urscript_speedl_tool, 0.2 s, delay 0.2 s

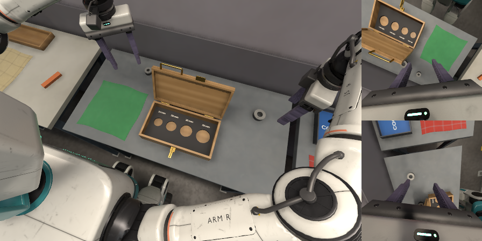R 336 491 225, 0 100 0, -58 0 -82, 80. L -193 464 398, 5 99 -10, -97 2 -25, 70. Base. Camera 725, -1 93 36, 100 1 0

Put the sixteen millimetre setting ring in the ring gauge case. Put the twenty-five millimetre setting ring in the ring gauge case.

speedl(in_tool([-0.019, -0.044, 0.058, 0.00, 0.00, 0.00]), a=5) # right
rq_move(96) # right
speedl(in_tool([-0.080, 0.024, 0.010, 0.03, 0.13, -0.63]), a=5) # left
rq_move(116) # left
set_base([0.000, 0.000, 0.00])
